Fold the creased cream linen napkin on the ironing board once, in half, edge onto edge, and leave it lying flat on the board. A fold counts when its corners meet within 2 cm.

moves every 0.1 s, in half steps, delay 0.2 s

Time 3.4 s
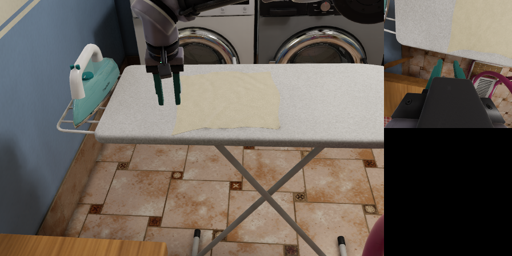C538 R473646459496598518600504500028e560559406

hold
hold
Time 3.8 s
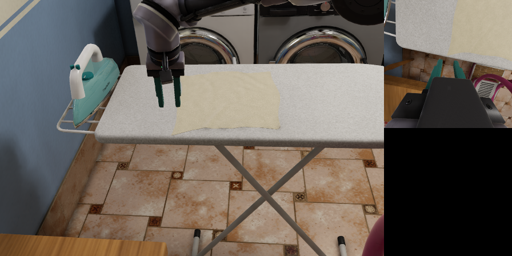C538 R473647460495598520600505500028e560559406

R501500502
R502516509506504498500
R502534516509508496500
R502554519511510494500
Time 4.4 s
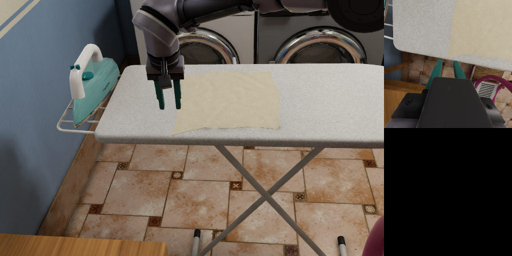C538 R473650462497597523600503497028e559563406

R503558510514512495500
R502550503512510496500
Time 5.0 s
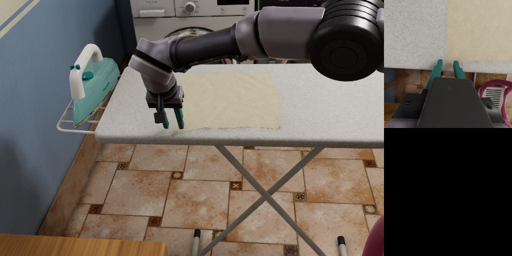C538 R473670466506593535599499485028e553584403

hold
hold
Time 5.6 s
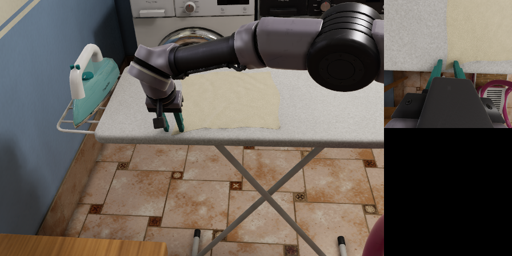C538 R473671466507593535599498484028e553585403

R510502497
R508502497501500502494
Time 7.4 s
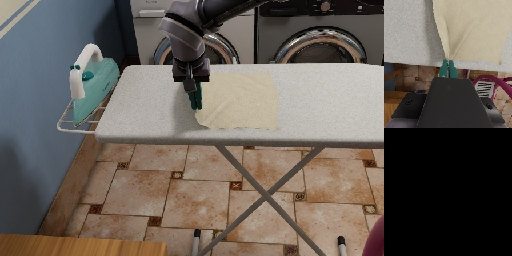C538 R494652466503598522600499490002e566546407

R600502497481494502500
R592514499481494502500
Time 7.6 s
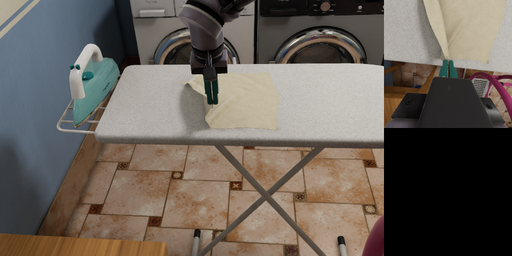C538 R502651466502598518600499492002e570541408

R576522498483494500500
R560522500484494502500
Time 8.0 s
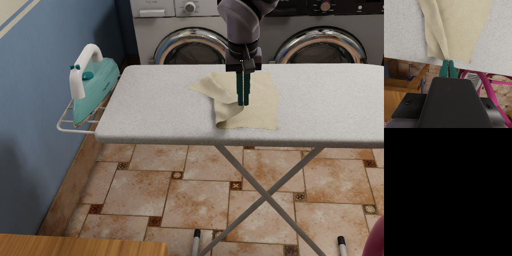C538 R519654466501600505600499497002e581532417

hold
hold
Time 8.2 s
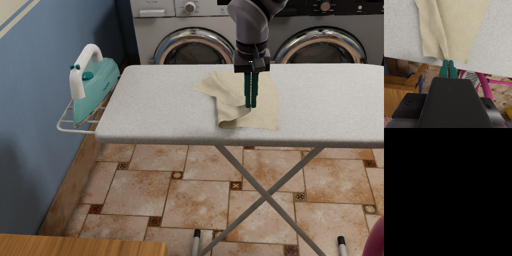C538 R523656466499600501600501498002e584532420

hold
hold
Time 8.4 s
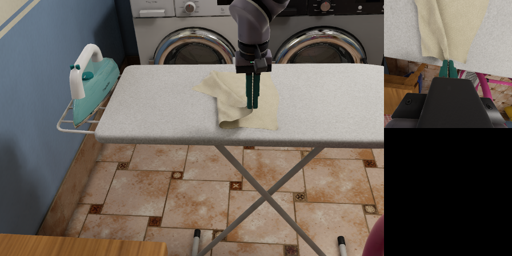C538 R523656466500600500600500498002e585532421

hold
R502496499
R500496497
hold
R500496497
hold
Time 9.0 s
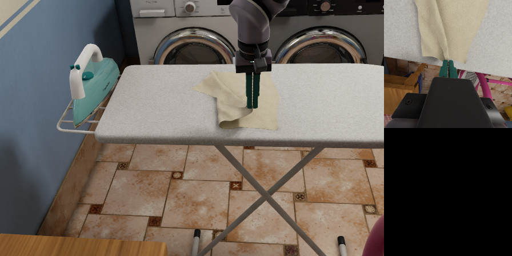C538 R523656466500600500600500498002e585532421

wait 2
R516508495
R531518494
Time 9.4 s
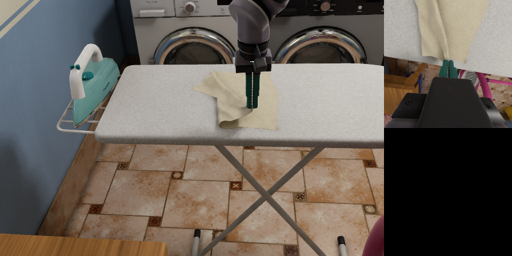C538 R523656466500600500600500498002e585532421

R542530493
R545538494
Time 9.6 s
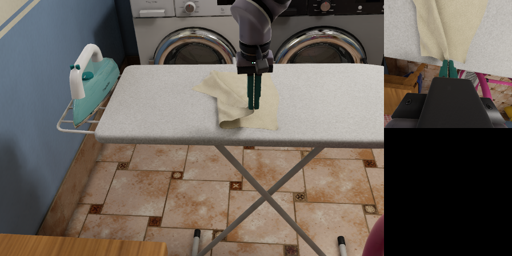C538 R526658466500600500600500498002e586531422

R541542494
R531536494
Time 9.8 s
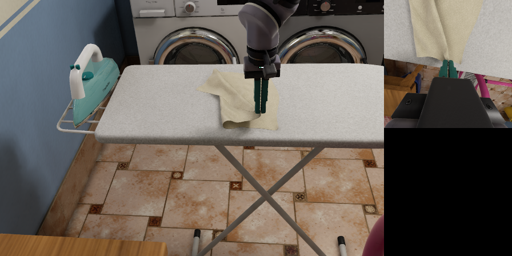C538 R531662465500600500600500498002e587531423

R519528496
R513520498502500499514
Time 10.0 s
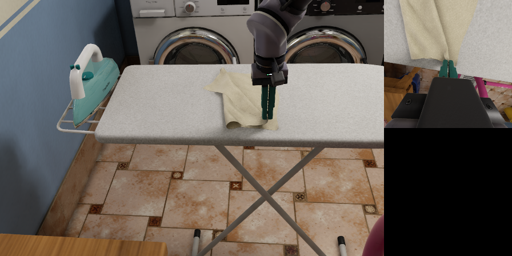C538 R533666465500600500600500498002e587532424

R506510498
R502502496500500500500
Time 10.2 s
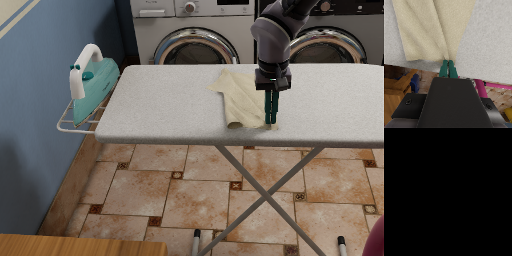C538 R535669465500600500600500498002e587533424

hold
R502498499
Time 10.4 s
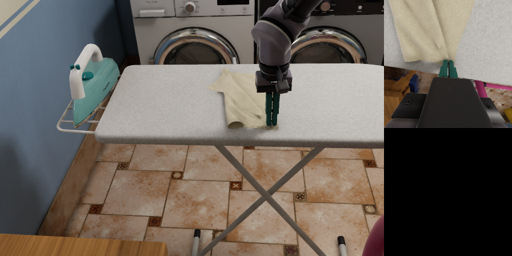C538 R535670464500600500600500498002e587533425

hold
hold
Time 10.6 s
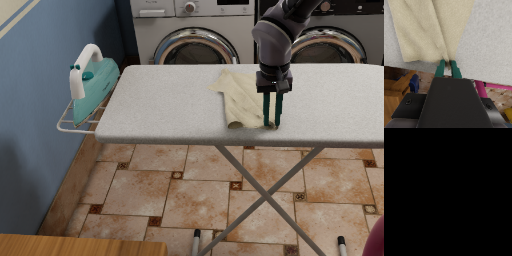C538 R536670465500600500600500498016e587533425

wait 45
R500482500503494500500
R495464504504486502503
R484444515508478504500
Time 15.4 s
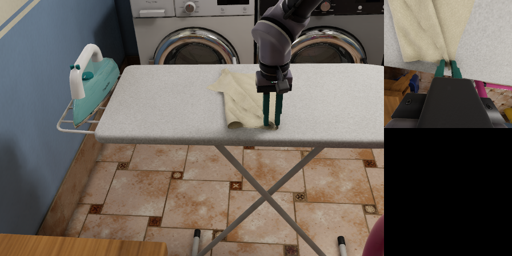C538 R536670465500600500600500499016e587533424

R474438529508474504507
R458442544509470506500
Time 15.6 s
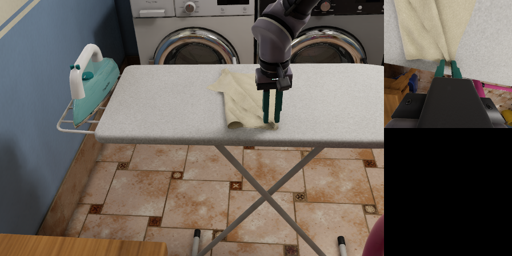C538 R535665465499600502600501505016e589530423

R446452558511468504503
R438466564511468504500
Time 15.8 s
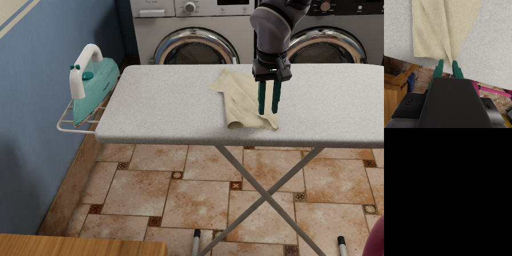C538 R532660468497600504599502512023e590529423

R436476568511468504500
R434488569512466506500
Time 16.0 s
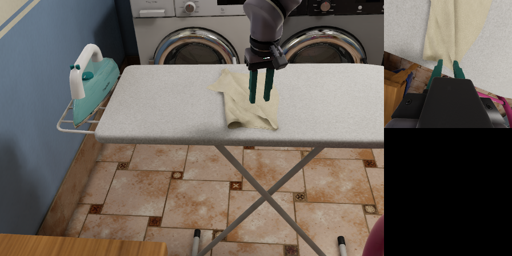C538 R525654475494600508596503527026e589531425

R433494567512464506500
R433500570512464506500
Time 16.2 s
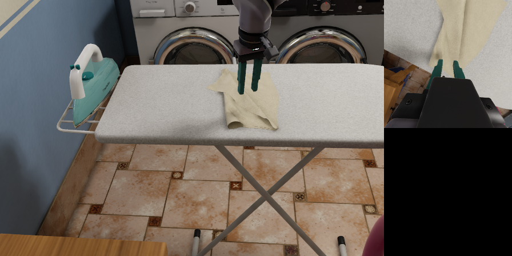C538 R520653481493599510594503535026e588534427

R434504569512466509500
R439508565512468509500
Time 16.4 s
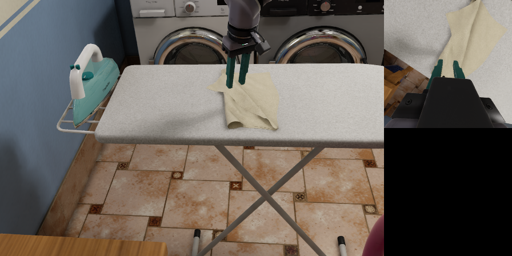C538 R511652490488598513587503550026e586543432

R444508559512468506500
R452508549512468506500
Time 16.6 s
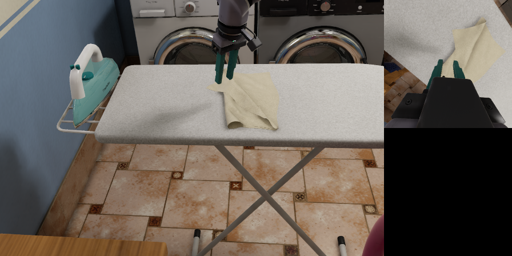C538 R504653498484598515580504560026e584551436

R460508540510470507500
R473506530509474506500
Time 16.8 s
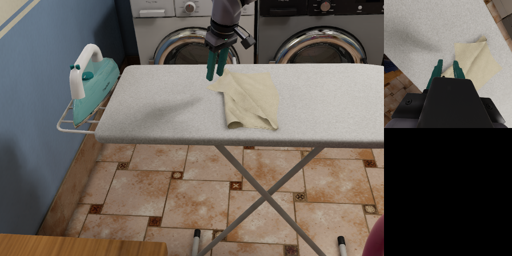C538 R500654502481597517574503567026e583555437

R480504520508478504500
R490500510505486504500
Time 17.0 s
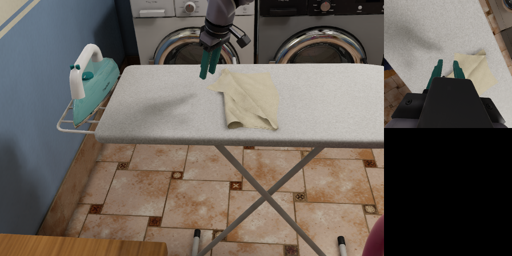C538 R494656508477596518564501577026e582564440

hold
hold
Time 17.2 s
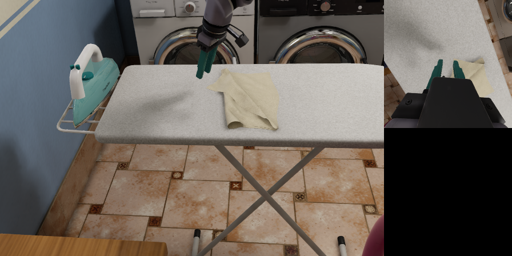C538 R493656509475595518560500580026e582566441

hold
hold
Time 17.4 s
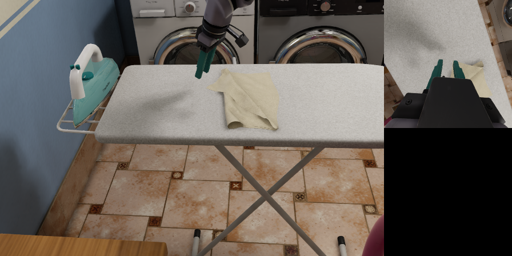C538 R492656510474595518557500582026e582566441

hold
R503496498
hold
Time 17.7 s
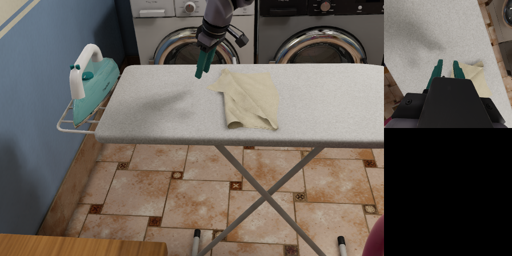C538 R492656510473595518558500582026e582566441

hold
hold
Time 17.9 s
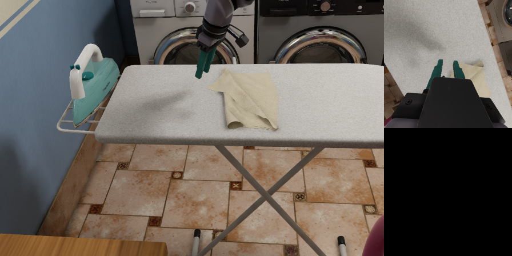C538 R492656510473595518558500582026e583566441

R509510506
R518524514502502499500
R524538519500504497500
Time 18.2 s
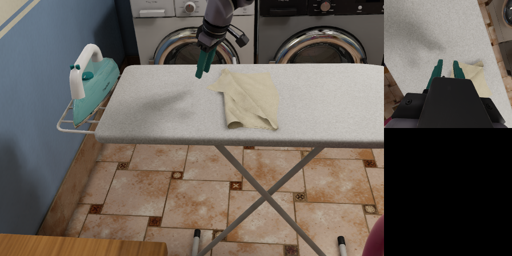C538 R493657510473595518558500582026e583566442

R520542517500506497500
R515544514
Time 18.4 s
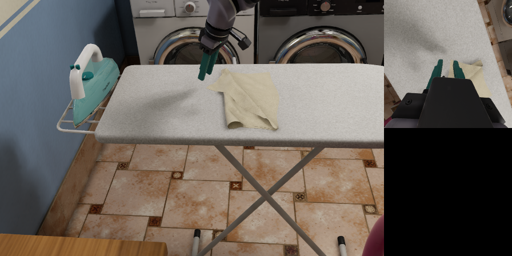C538 R495661512475595519559499581026e583568443

R506536505500504500500
R504528499
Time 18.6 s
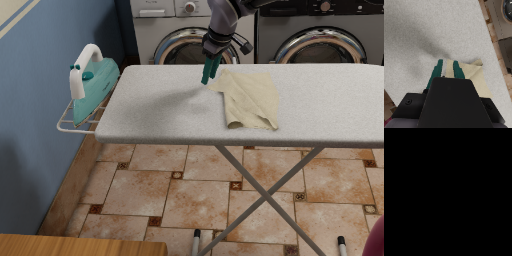C538 R497665514476595519560499580026e583570443

R502518499
R502508499
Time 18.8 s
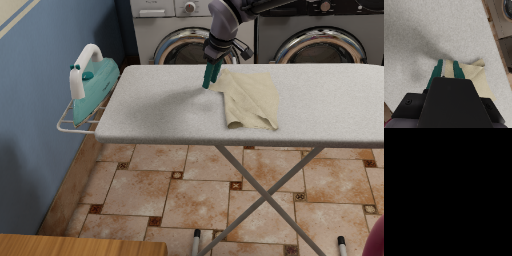C538 R497669514476595519561499579026e583573444

hold
hold
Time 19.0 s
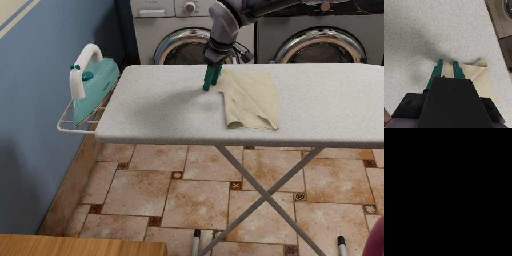C538 R497671514476595519561499579026e582575444

R503500500500500500496
R504498502500500500491
R507498502
R508498504500500500485
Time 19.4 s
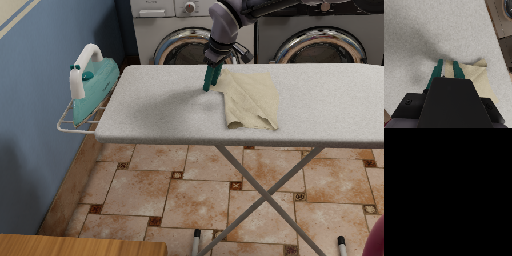C538 R497671515476595520561499579026e582575444

R506498505
R505498504500500500495
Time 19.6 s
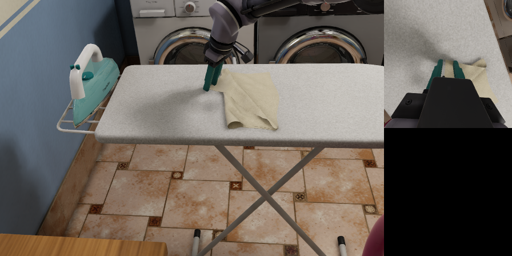C538 R498671515476595520561499579011e583575444

R505498504
R505498504500500500495
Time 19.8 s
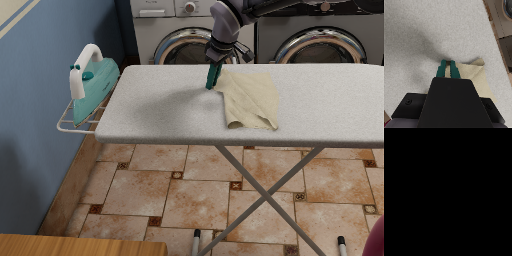C538 R498671516476595519561499579003e583575445

R505498504
R505498504
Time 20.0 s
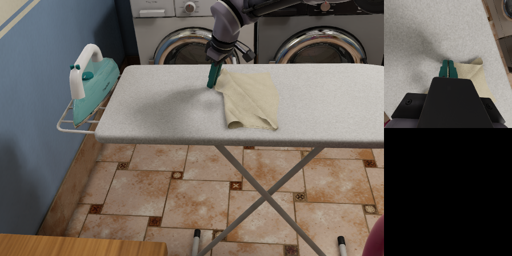C538 R499671516476595519561499579002e583575445

R504498502
hold
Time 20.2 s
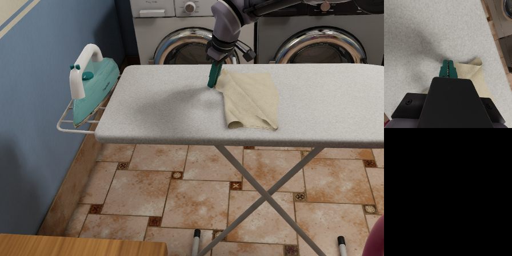C538 R499671517476595519561499579002e583576445

hold
R502484499500504500500
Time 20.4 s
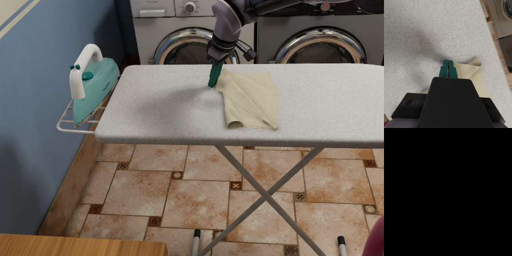C538 R499671517476595519561499579002e584576445

R504468499499508498500
R510444500496516498500
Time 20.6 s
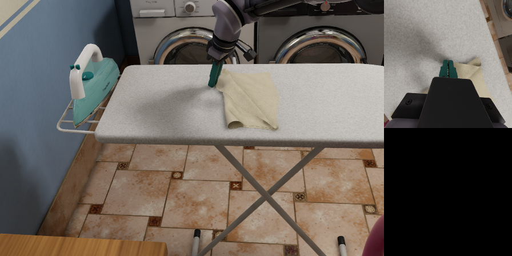C538 R499670517476595519562499579002e584575445

R517430502493524498500
R529422506490532497500
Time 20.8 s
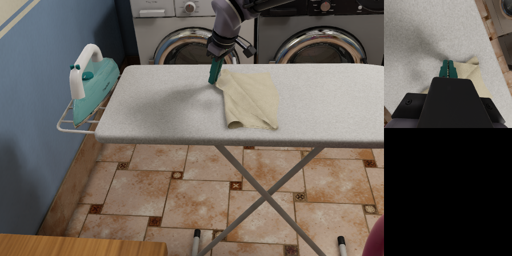C538 R500665517478596519566500575002e584572444

R542426509490534497500
R559436516490536497500
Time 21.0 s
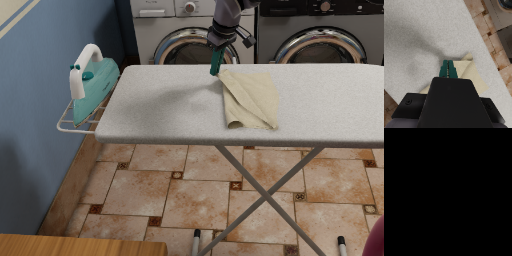C538 R503657518481596519574502568002e584568444

R572450519489538496500
R577474520488538497500
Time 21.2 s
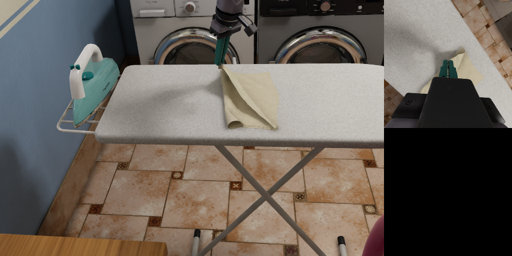C538 R506652519483597518580503560002e585566443

R577492520488536497500
R572508519489536496500
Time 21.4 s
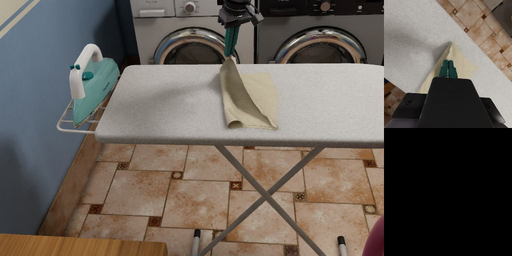C538 R516648522487598515589504545002e589559445

R557516513489534496500
R543520510490530497500
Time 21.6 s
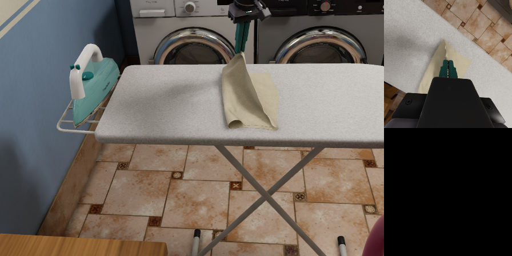C538 R522648524490599513593505537002e591559446

R532516506493526498500
R517508502496516498500
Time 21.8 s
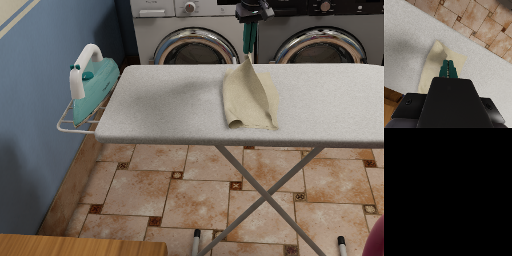C538 R527650526493599511597504525002e592559447

hold
hold
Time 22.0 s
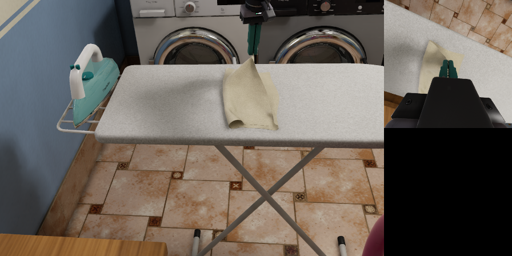C538 R530652526494599509599504516002e593561448

R500496497
hold
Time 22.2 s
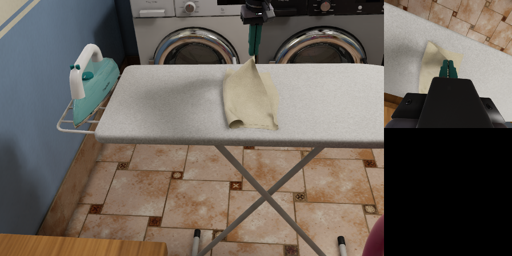C538 R531652527495599509599504515002e593562448

hold
hold
R517510500497506500500
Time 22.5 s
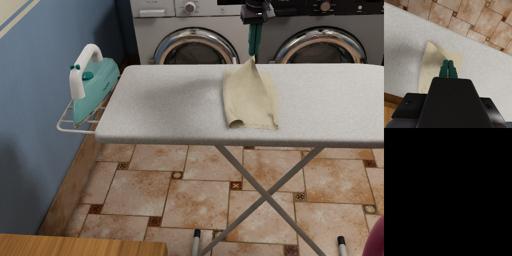C538 R530652527495599509599504515002e593562448

R532524503496512498500e516508515
R545542506493516498500
R546550505493516498500
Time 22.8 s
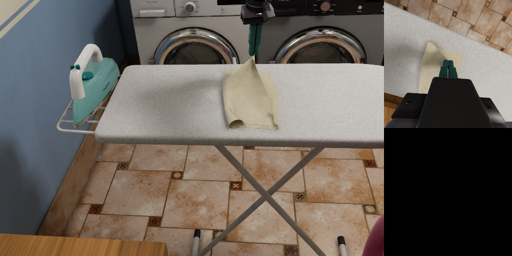C538 R533654527495600508599504513002e594562450

R540552503492514496500
R530544503495514496500
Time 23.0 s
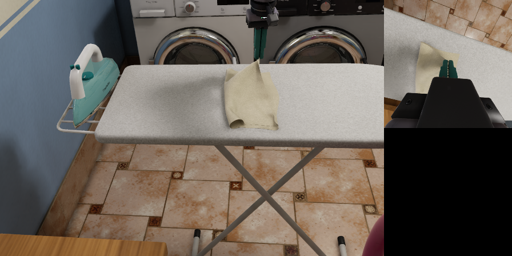C538 R537659528497600505600503507002e596565452

R520536503496510498500
R513524500
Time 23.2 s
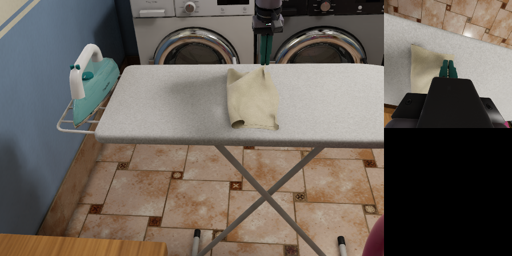C538 R541665528498600503600502502002e596568453

R507512500
hold
